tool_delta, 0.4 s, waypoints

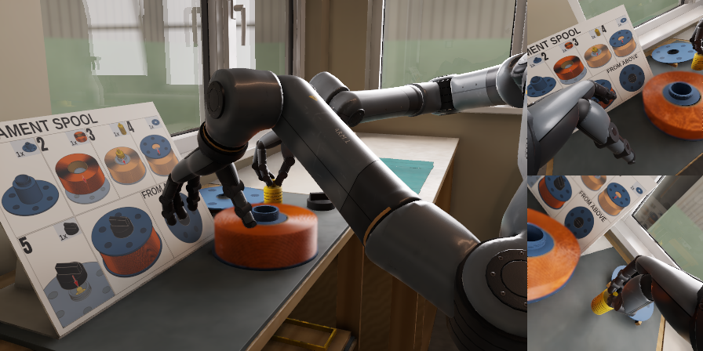R 20 263 1065, -5 100 0, -100 -5 5, 5, tips 17 35 123, 24 55 124, 6 59 124, -13 52 120. L -73 228 714, 17 95 26, 84 0 -54, 96, tips 17 13 122, 29 -104 124, 6 -107 125, -18 -107 121. Camera 361, 0 23 97, 100 1 0

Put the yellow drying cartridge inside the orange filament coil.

R500500497500500500495t501510497i500495498m500496498r500500500 L500500500500500500499t500500500i500498499
